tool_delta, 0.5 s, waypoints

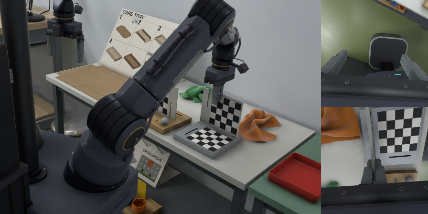R 229 532 1187, 0 100 0, -69 0 -73, 3. L -298 429 1257, 0 100 0, 90 0 -44, 110. Camera 660, 3 43 90, 100 -7 0

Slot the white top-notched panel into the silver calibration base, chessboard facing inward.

R500500505500499500497 L500500500500500500500
